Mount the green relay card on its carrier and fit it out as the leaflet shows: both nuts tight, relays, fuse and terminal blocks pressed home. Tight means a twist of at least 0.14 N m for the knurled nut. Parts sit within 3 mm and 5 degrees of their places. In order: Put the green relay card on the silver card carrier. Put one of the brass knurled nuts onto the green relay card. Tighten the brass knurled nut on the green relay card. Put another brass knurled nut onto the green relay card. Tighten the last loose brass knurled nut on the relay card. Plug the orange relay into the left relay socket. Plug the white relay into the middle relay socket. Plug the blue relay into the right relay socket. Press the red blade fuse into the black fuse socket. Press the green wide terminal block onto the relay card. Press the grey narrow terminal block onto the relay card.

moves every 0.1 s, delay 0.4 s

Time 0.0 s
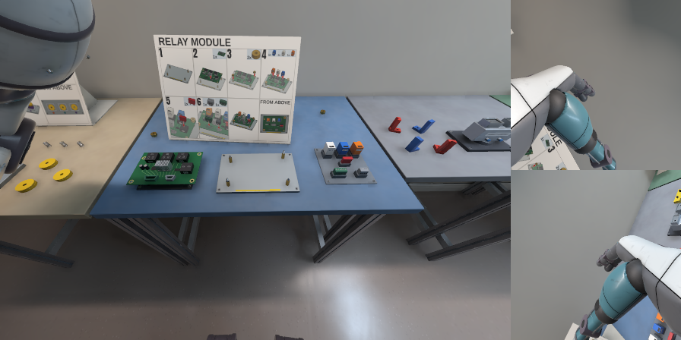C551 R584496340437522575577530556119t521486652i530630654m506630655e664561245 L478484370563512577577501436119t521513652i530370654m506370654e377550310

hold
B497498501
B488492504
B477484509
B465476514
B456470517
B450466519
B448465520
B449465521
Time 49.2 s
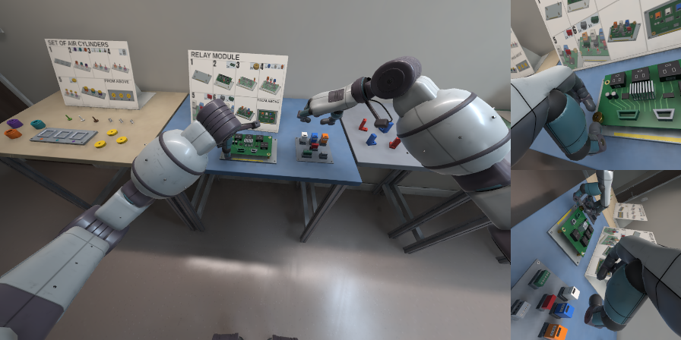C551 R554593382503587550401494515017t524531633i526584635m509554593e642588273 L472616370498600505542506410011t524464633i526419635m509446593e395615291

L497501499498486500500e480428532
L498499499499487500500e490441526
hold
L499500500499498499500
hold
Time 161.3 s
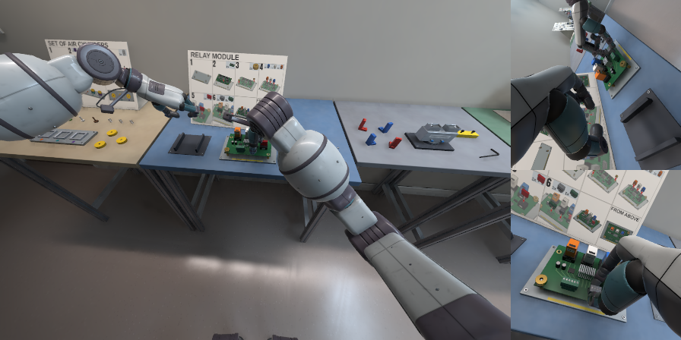C551 R498611368480598504522500597002t521543653i525574655m509556579e584624289 L434591391508587549400506505017t525468633i525415635m509446592e344552276

Ri499503500m500498509
Rm500498505
R501496500i500499500m500499504
R502490500m500500503
R505482500
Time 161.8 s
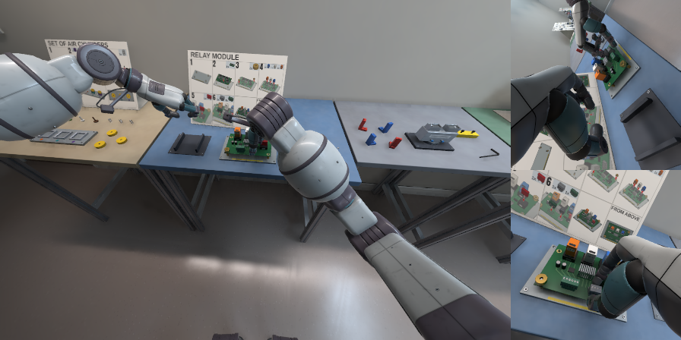C551 R498611368480598504522501597011t521536653i523581655m509554586e584624289 L434591391508587549400506505017t525468633i525415635m509446592e344552276

R508475499500500501500m499501502
R516469499500498503500
R527467500501497505500
R538470501501496508500m500501501
R544476501501495510500e533500485
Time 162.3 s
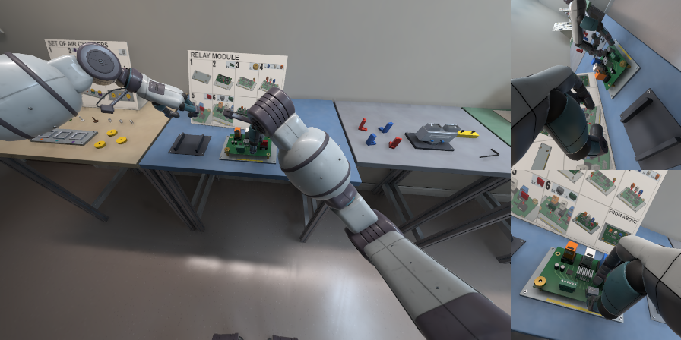C551 R500606368480598504523500597010t521536653i523581655m509553591e584622291 L434591391508587549400506505017t525468633i525415635m509446592e344552276

R544481501502495510500
R540484502502496510500
R532487501501496508500
R523491501501497506500
R513495501
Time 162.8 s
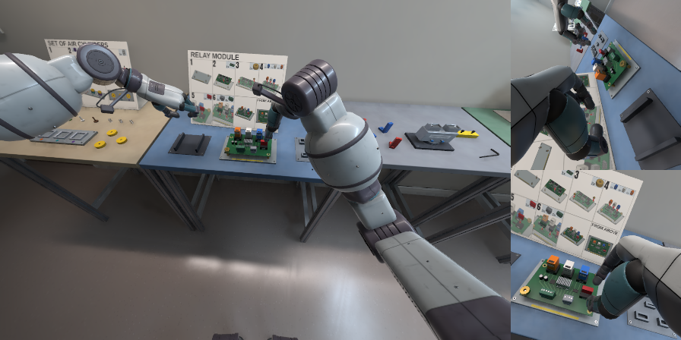C551 R516591368468595504516501599011t521536653i523581655m508554593e596620287 L434591391508587550400506505017t525468633i525415635m509446592e344552276

R506498501
hold
hold
hold
hold
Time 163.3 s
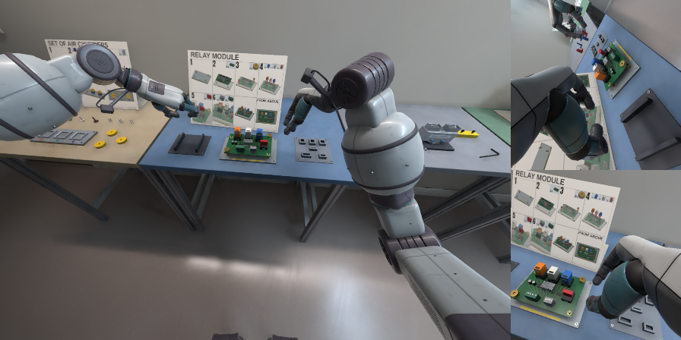C551 R528586368458591505511500599011t521536653i523581655m508554593e602621282 L434590391508587550400506505017t525468633i525415635m509446592e344552276

hold
hold
hold
hold
hold
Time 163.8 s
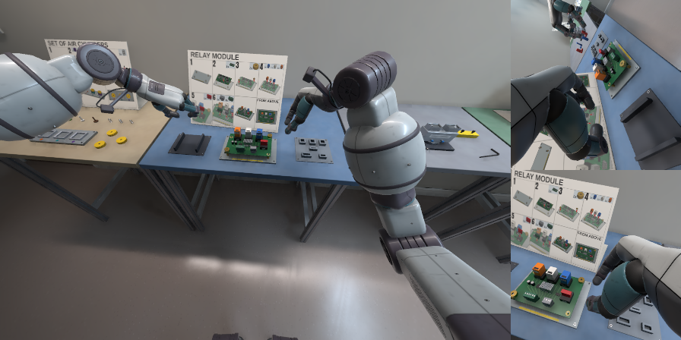C551 R528586368458591505511500599011t521536653i523581655m508554593e602621282 L434591391508587549400506505017t525468633i525415635m509446592e344552276

hold
hold
hold
hold
hold
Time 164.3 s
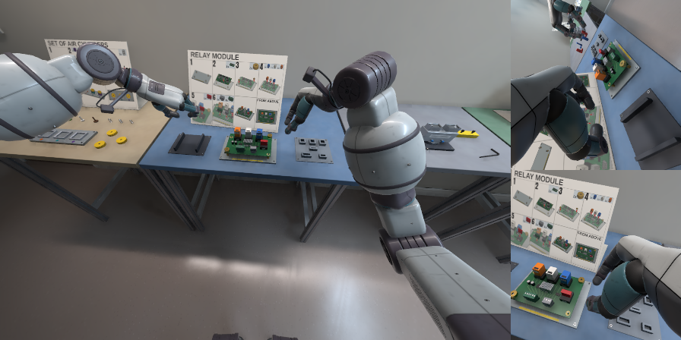C551 R528586368458591505511500599011t521536653i523581655m508554593e602621282 L434591391508587549400506505017t525468633i525415635m509446592e344552276

done
